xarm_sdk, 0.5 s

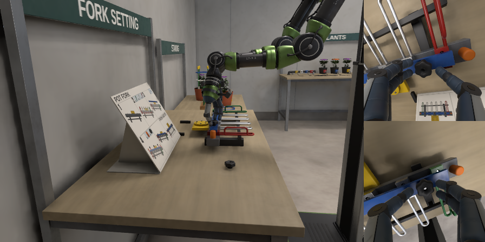R 602 -106 115, -4 -18 -98, -22 -96 18, 42, tips 0 -30 145, 12 30 146, -12 30 146. L 599 235 115, -7 -17 -98, 40 90 -19, 43, tips 0 30 145, 12 -30 146, -12 -30 147. Base. Camera 534 1370 396, 17 -96 -24, -99 -17 -4
right.set_servo_cartesian([602.1, -106.0, 114.8, 169.5, -0.1, -13.1])
right.set_gripper_position(284)
right.move_thumb(0.0, -29.5, 145.0)
right.move_index(11.5, 29.6, 146.5)
right.move_middle(-11.5, 29.8, 146.5)
left.set_servo_cartesian([598.6, 234.7, 114.6, -169.3, 0.1, 156.0])
left.set_gripper_position(288)
left.move_thumb(0.0, 30.3, 145.0)
left.move_index(11.5, -29.5, 146.3)
left.move_middle(-11.5, -29.6, 146.5)
base.move(0.0, 0.0, 0.0)

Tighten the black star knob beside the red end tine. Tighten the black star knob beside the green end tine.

right.set_servo_cartesian([599.3, -106.8, 114.4, 169.9, 0.0, 64.6])
right.set_gripper_position(307)
right.move_thumb(0.0, -31.6, 145.3)
right.move_index(11.5, 30.8, 146.4)
right.move_middle(-11.5, 31.1, 146.4)
left.set_servo_cartesian([595.8, 233.8, 114.3, -169.9, -0.1, 233.3])
left.set_gripper_position(306)
left.move_thumb(0.0, 31.2, 144.9)
left.move_index(11.5, -30.9, 146.2)
left.move_middle(-11.5, -30.5, 146.5)
base.move(0.0, -0.1, 0.0)
